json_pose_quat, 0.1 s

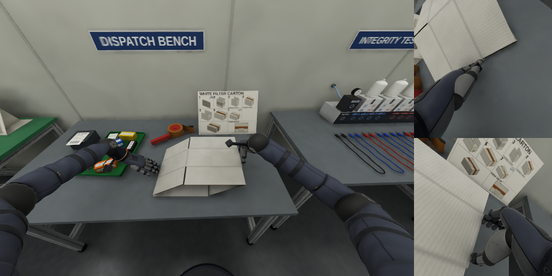R 604 -179 871, 0 -1 -100, 100 -7 0, 68, tips 16 5 125, 22 87 125, 4 88 125, -12 89 122, -27 91 109. L 564 367 772, -4 19 -98, -23 95 19, 26, tips 55 -104 74, 26 -141 100, 3 -150 106, -18 -145 97, -39 -121 88. Base. Head 0 41. Camera 134 1 1410, 75 0 -66, 0 -100 0
{"right": {"position": [0.604, -0.179, 0.871], "rotation": [0.003, 0.732, 0.681, -0.003], "gripper": 0.068, "thumb": [0.016, 0.005, 0.125], "index": [0.022, 0.087, 0.125], "middle": [0.004, 0.088, 0.125], "ring": [-0.012, 0.089, 0.122], "little": [-0.027, 0.091, 0.109]}, "left": {"position": [0.564, 0.367, 0.772], "rotation": [0.009, 0.118, -0.988, -0.097], "gripper": 0.026, "thumb": [0.055, -0.104, 0.074], "index": [0.026, -0.141, 0.100], "middle": [0.003, -0.150, 0.106], "ring": [-0.018, -0.145, 0.097], "little": [-0.039, -0.121, 0.088]}, "base": [0.000, 0.000, 0.000], "head": [0.000, 0.721]}

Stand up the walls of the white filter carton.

{"right": {"position": [0.603, -0.176, 0.873], "rotation": [-0.001, 0.731, 0.682, -0.002], "thumb": [0.023, 0.005, 0.125], "index": [0.025, 0.086, 0.126]}, "left": {"position": [0.564, 0.361, 0.770], "rotation": [0.012, 0.109, -0.989, -0.103], "gripper": 0.030, "index": [0.026, -0.144, 0.096], "middle": [0.009, -0.158, 0.096], "ring": [-0.017, -0.144, 0.098], "little": [-0.040, -0.123, 0.085]}}
